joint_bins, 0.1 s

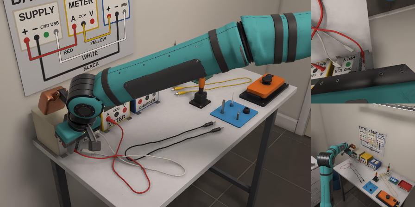R joints -19 16 98 -18 47 46, 837 206 50, 39 -11 -91, 29 96 0, 10. Camera 320 771 658, 36 -77 -53, -90 -43 1

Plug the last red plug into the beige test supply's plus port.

128 128 128 128 128 128 0
